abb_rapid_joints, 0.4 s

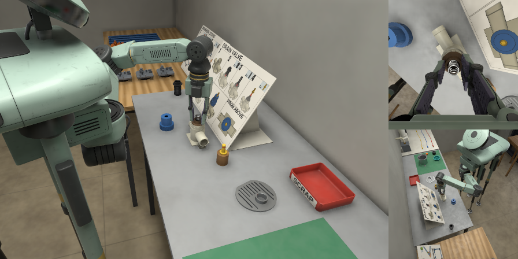R joints -70 105 65 124 63 101 -99, 578 28 101, 0 0 -100, 64 -77 0, 30. Torso joints 583. Base. Camera 58 -619 611, 51 65 -56, 80 -60 2
MoveAbsJ [-70.3,105.0,64.9,123.5,63.3,101.5,-99.0], vmax, fine, tool0;
g_MoveTo 30.2;
Set_torso [583.3];
Set_base [0.0,0.0,0.0];

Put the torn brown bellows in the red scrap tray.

MoveAbsJ [-69.7,107.6,61.6,120.0,59.9,103.9,-98.2], vmax, fine, tool0;
g_MoveTo 20.4;
Set_base [0.0,0.2,0.0];
